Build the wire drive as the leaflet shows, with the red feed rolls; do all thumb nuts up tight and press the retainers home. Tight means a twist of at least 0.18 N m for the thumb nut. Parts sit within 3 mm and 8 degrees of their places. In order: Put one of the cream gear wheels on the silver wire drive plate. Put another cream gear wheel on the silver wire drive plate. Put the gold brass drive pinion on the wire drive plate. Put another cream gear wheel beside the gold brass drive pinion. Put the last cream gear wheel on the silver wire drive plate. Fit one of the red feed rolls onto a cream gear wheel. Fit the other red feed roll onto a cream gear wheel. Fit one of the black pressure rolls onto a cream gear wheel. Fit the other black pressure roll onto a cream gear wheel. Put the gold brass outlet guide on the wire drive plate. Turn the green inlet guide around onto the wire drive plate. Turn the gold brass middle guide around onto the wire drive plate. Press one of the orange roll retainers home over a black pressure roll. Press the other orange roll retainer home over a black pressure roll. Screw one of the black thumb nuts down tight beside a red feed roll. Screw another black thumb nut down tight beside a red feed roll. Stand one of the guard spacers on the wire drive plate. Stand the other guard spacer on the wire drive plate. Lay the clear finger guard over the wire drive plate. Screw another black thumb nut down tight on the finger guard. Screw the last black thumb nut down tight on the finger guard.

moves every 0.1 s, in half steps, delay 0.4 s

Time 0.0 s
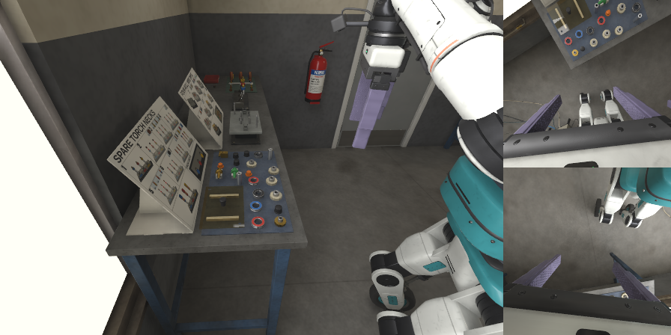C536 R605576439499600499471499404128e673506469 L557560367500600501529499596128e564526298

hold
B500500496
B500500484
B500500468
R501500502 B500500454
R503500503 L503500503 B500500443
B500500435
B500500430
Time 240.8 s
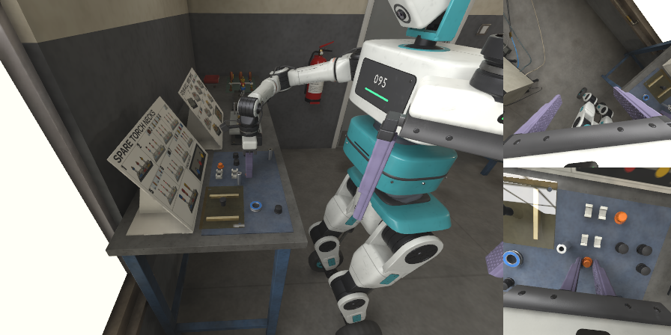C536 R497635424500600501495499600028e529565492 L548559294499600500416499555128e607525260

hold
hold
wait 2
R500500500500500500504
hold
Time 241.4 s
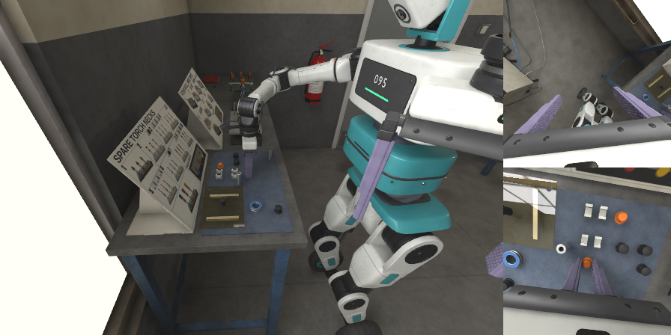C536 R496636424500600501495499600024e529565492 L548559294499600500416499555128e607525260

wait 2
R500498500
R500496500
R500496500
hold
R500498500500500500472
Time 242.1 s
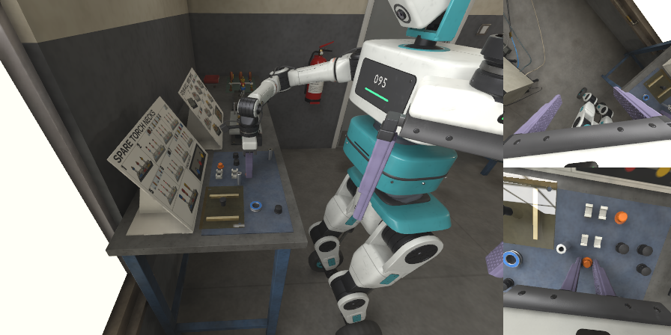C536 R496636424500600501495499600028e529565492 L548559294499600500416499555128e607525260

hold
hold
hold
hold
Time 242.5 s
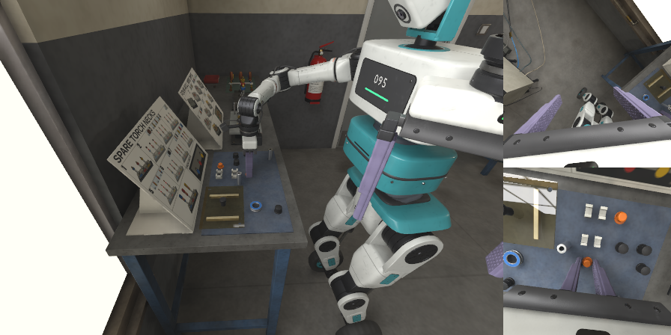C536 R497635424500600501495499600028e529565492 L548559294499600500416499555128e607525260

hold
hold
hold
R500494500
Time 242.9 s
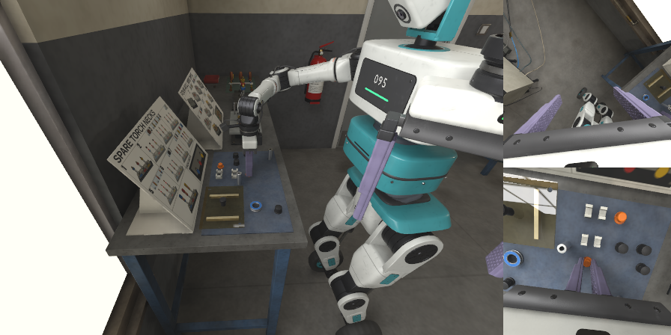C536 R497635424500600501495499600017e529565492 L548559294499600500416499555128e607525260

R500486500
R500474500
R500462500
R501448502
R499438506
R496430521
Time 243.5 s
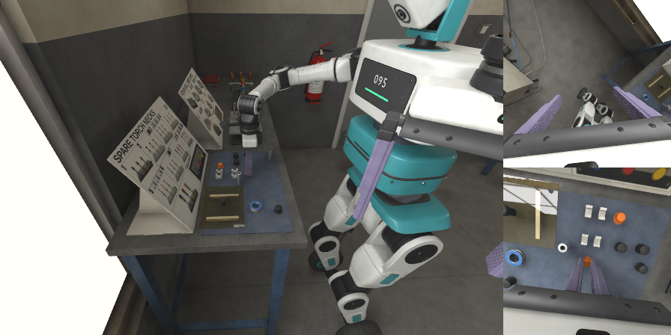C536 R497633424500600501495499600017e529564492 L548559294499600500416499555128e607525260

R493430542
R489446569
R490468589
R487480598
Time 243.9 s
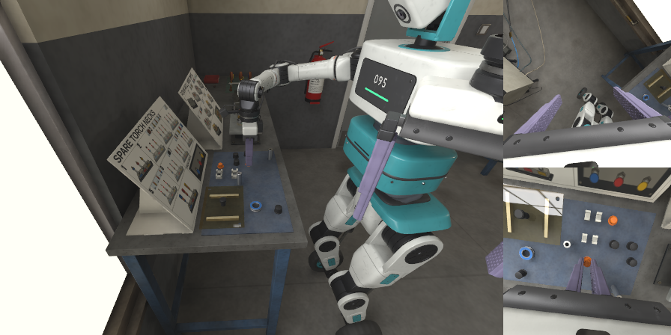C536 R496621425500600501495499600017e528560493 L548559294499600500416499555128e607525260

R486484599
R486486599
R490488599
R491488600
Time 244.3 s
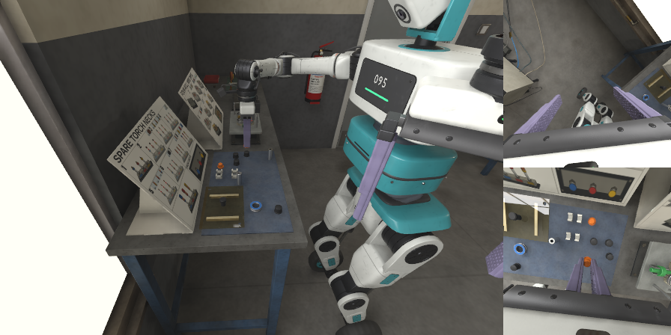C536 R494611441500600501495499600017e533554503 L548559294499600500416499555128e607525260

R490488601
R487490601
R485492598
R485494592
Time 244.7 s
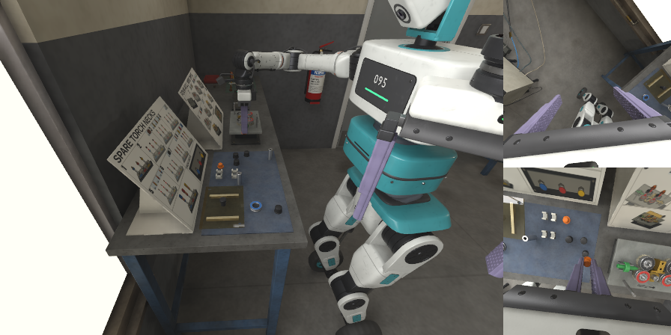C536 R491607463500600501495499600017e544551514 L548559294499600500416499555128e607525260

R492494584
R496496571
R496500555
R495508538
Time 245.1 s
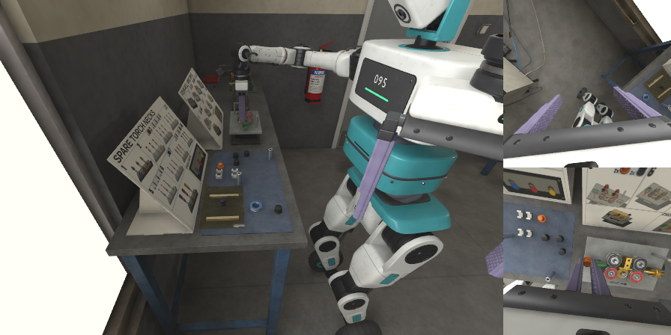C536 R488605484500600501495499600017e553549521 L548559294499600500416499555128e607525260

R495514525
R497516515
R499516506
hold
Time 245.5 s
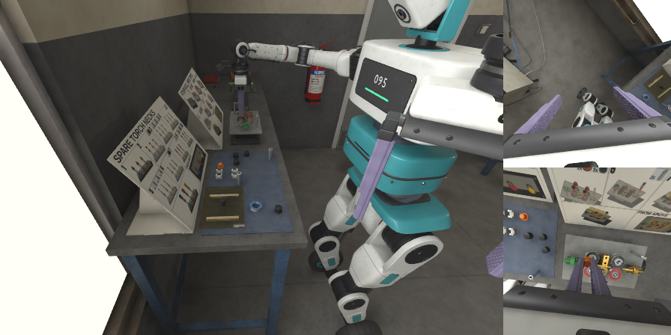C536 R487605499500600501495499600017e557548523 L548559294499600500416499555128e607525260

hold
R500500500
hold
hold
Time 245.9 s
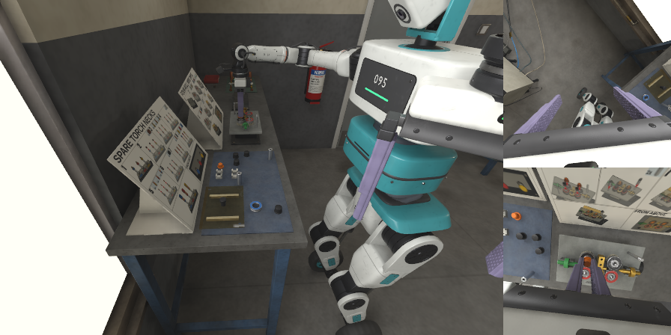C536 R487608501500600501495499600017e558548524 L548559294499600500416499555128e607525260

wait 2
R503502500
hold
R500504500
R500504500
R500504500
R500504500
R500506500
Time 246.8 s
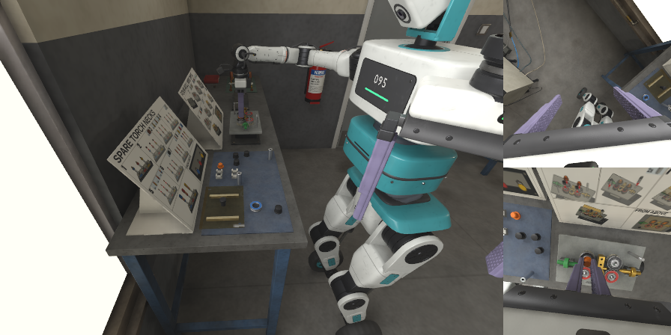C536 R487609501500600501495499600017e558548524 L548559294499600500416499555128e607525260

R500506500
R500506500
R500504500
R500502500
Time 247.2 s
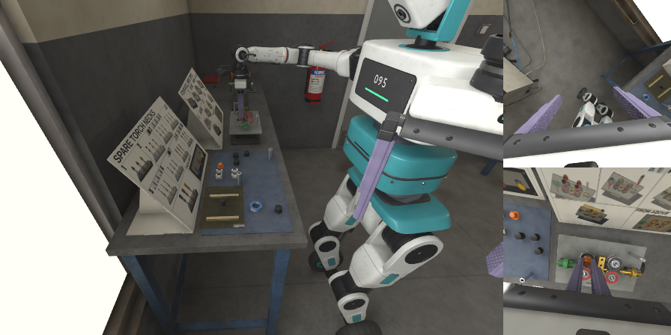C536 R487610501500600501495499600017e558548524 L548559294499600500416499555128e607525260

hold
hold
R500502500
R500504500
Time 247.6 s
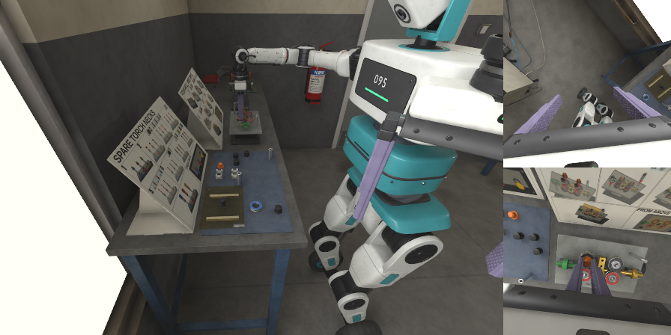C536 R487611501500600501495499600017e558549524 L548559294499600500416499555128e607525260

R500506500
R500508500
R500510500
R500510500
R500512500
R500514500
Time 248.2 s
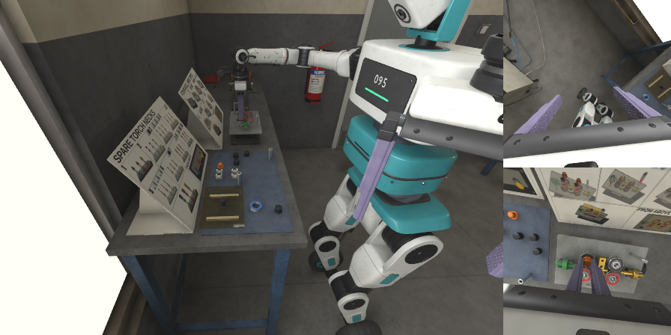C536 R487611501500600501495499600017e558549524 L548559294499600500416499555128e607525260

hold
R500516500
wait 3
R500512500
R500508500e501494502
R500504500
R500502500
R500498500
hold
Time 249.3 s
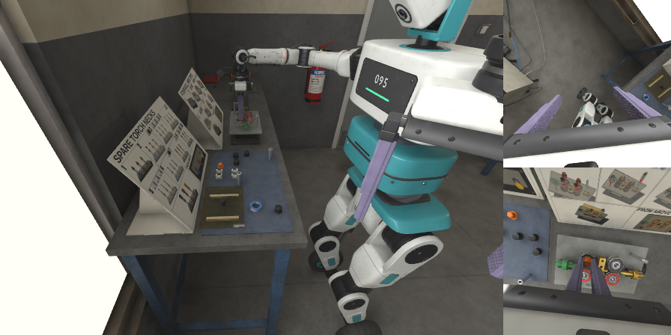C536 R487611501500600501495499600017e558549524 L548559293499600500416499555128e607525260

R500496500
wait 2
R500496500500500500515
R500496500500500500510
hold
R500496500
hold
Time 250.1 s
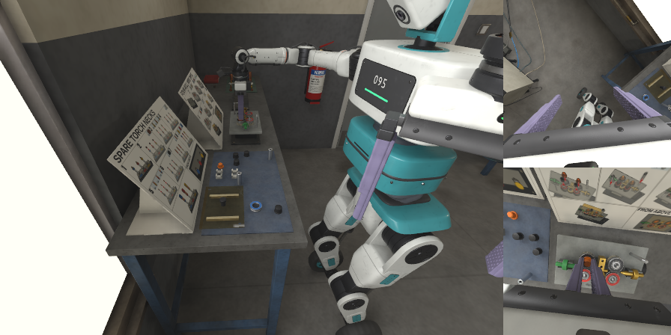C536 R487611501500600501495499600017e558548524 L548559294499600500416499555128e607525260

hold
hold
hold
R500494500
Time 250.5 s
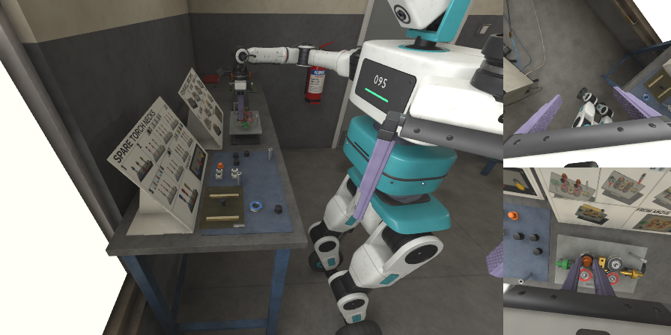C536 R487611501500600501495499600027e558548524 L548559294499600500416499555128e607525260

R500486500
R499476493
R495472481
R488486460
R482504440
R475514422
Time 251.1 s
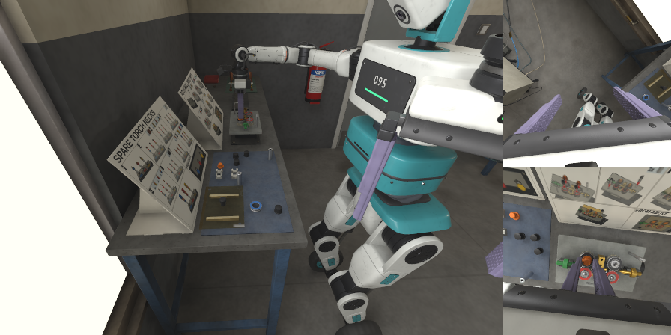C536 R487609501500600501495499600027e558548524 L548559294499600500416499555128e607525260

R469518412
R470518406
R471518405500500500504
R471518405
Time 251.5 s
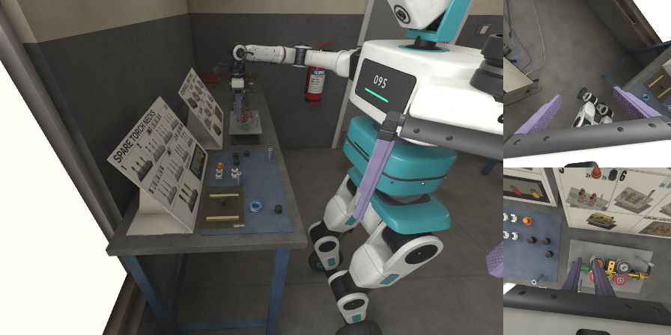C536 R484607491500600501495499600027e554548521 L548559294499600500416499555128e607525260

R471518405
R472518406
R473516411498500501497
R477516418e460502445
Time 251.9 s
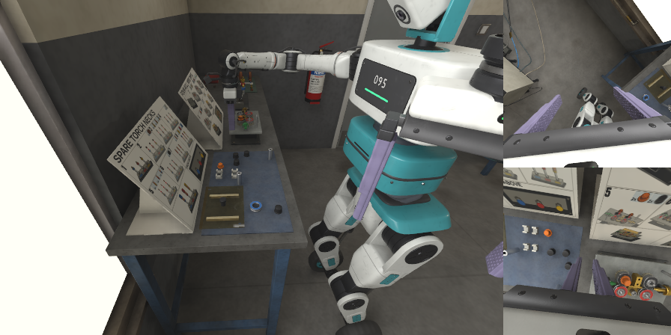C536 R477611471500600502495498600027e542551512 L548559294499600500416499555128e607525260

R479516424
R481524436
R485534450
R492546471
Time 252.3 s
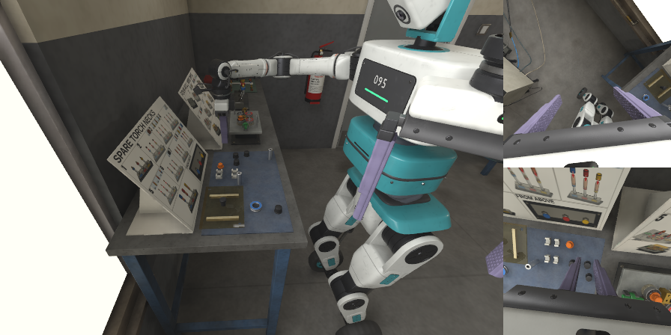C536 R472615450501600501495499600031e531554499 L548559294499600500416499555128e607525260

R497552487
R499550496
R497540500
R498532501
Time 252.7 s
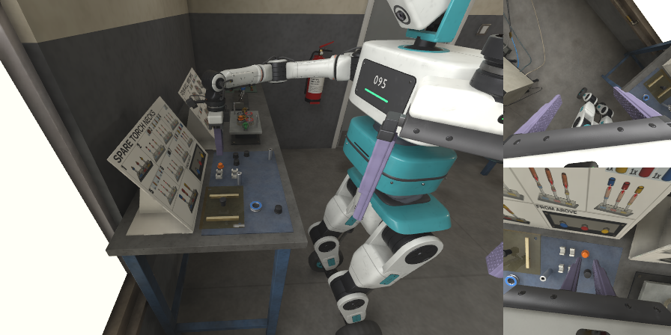C536 R468621438501600501495499600028e524556488 L548559294499600500416499555128e607526260

R500526500
R500520500
R500514500
R500508500
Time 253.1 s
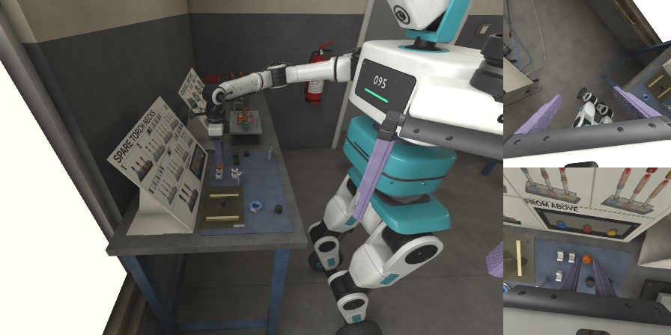C536 R468631437500600501495499600028e524560486 L548559294499600500416499555128e607526260

hold
hold
R500500500500500500472
hold
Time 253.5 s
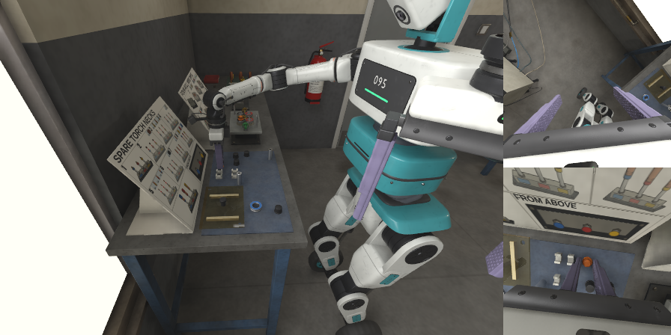C536 R468635437500600501495499600028e525562486 L548559294499600500416499555128e607526260

hold
hold
hold
hold
hold
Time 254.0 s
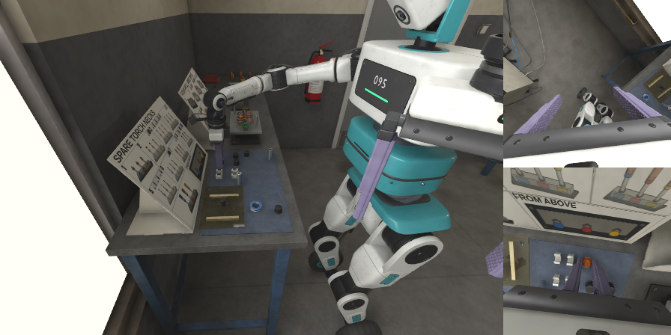C536 R468635437500600501495499600017e525562486 L548559294499600500416499555128e607526260

hold
R500494500
R500484500
R500472500
R500462500
R501448502
R501436502
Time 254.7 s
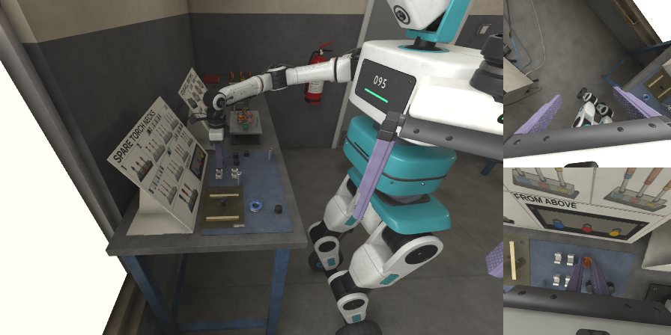C536 R468634437500600501495499600017e525562486 L548559294499600500416499555128e607526260

R504422507
R505418519
R511434551
R517460584
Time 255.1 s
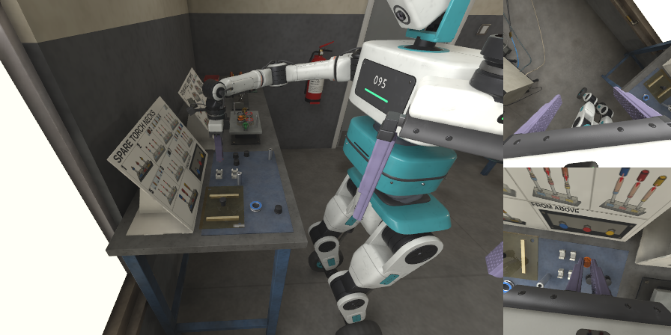C536 R468624437500600501495499600017e524559487 L548559294499600500416499555128e607526260

R521480599
R524490602
R524492602
R521492602
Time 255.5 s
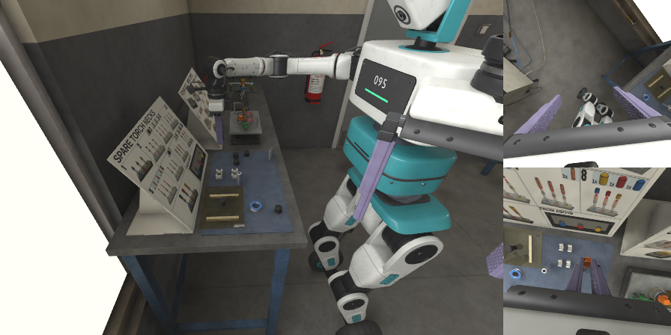C536 R469609445500600501495499600017e526552492 L548559293499600500416499555128e607526260

R520492600
R521494599
R523494600
R523494600
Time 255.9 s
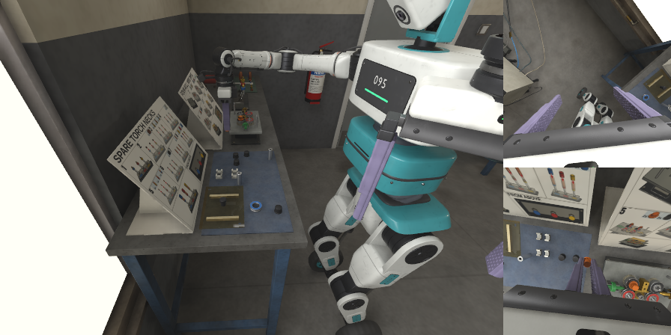C536 R474606467500600501495499600017e536550506 L548559294499600500416499555128e607526260

R523494600
R523496600
R521500592
R518500579
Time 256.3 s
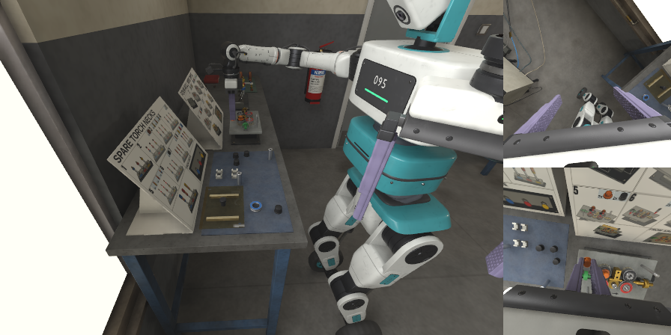C536 R479605489500600501495499600017e547549517 L548559294499600500416499555128e607526260

R514498564
R508498551
R505508535
R505518522
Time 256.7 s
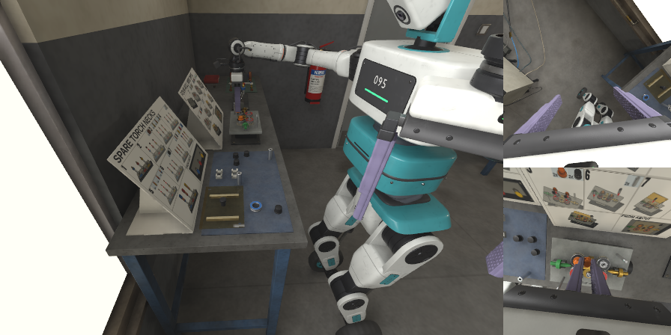C536 R483605510500600500495500600017e556547523 L548559294499600500416499555128e607526260

R503520510
R501518504
hold
hold
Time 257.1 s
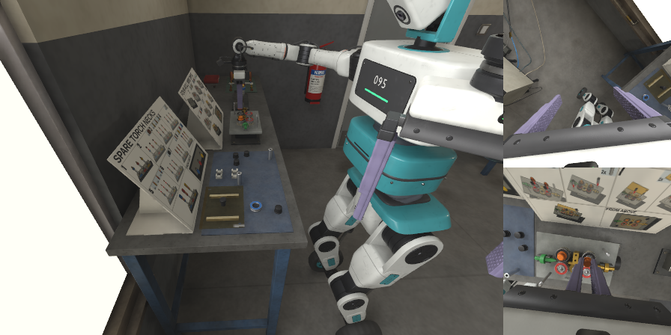C536 R485605519500600501495499600017e559547525 L548559294499600500416499555128e607526260

hold
R502500499
R502502499
hold
